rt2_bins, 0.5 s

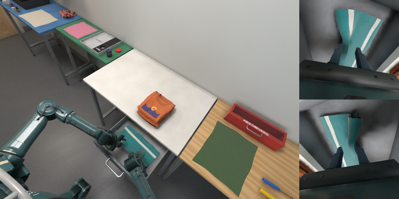R 522 -75 751, 43 14 -89, -90 1 -44, 36. L 515 64 750, 41 -13 -90, 91 -1 42, 36. Base. Camera 297 -231 1690, 51 33 -80, 63 -77 9

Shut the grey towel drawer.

0 113 129 147 128 122 128 173 113 128 147 128 123 128 172 128 128 128
